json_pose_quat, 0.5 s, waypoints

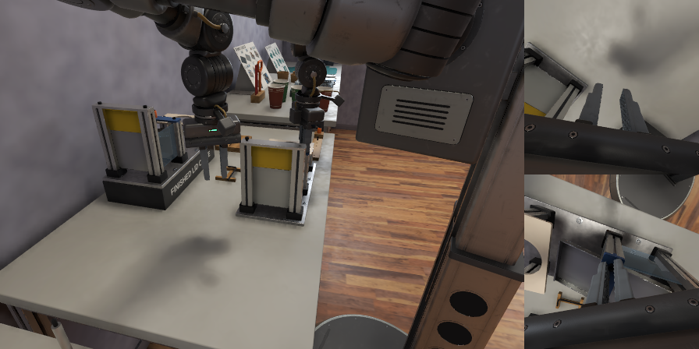R 333 -85 959, 0 0 -100, -77 64 0, 9. L 410 215 989, 0 0 -100, 69 72 0, 26. Base. Camera 14 666 1301, 46 -75 -47, -85 -53 1
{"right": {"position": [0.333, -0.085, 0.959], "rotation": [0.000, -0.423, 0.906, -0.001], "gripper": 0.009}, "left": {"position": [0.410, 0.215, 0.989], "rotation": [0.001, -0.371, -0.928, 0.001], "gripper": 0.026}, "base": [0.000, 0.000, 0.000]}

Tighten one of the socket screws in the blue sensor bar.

{"right": {"position": [0.333, -0.084, 0.959], "rotation": [0.000, -0.429, 0.903, -0.002], "gripper": 0.020}, "base": [0.000, 0.000, -0.001]}
